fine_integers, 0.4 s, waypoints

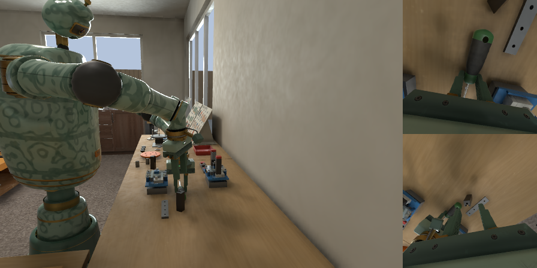R 469 -187 932, 7 10 -99, -50 -86 -12, 40. L 473 -22 799, 0 0 -100, -100 -6 0, 26. Base. Camera 455 -958 1216, 11 97 -20, 99 -11 1
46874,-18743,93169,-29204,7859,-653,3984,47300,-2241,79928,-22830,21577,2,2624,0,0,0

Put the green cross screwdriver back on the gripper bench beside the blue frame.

47046,-19032,88486,-29869,9596,-75,3984,47217,-2094,79275,-22822,21549,-22,1642,20,-16,-2
